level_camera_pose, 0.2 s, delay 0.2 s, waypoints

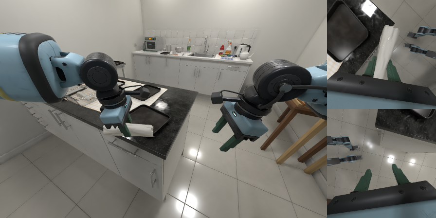R 185 281 235, -21 97 10, 0 -10 99, 58. L -123 278 271, 9 99 10, 0 10 -99, 29. Base. Head 0 35. Camera 414, 0 57 82, 100 0 0
R546570309479597510500490599058 L469570318509599510500510401029 B500500500 E500500

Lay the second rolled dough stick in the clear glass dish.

R546570309479597511500489599058 L469570318509599510500510400026 B502508498
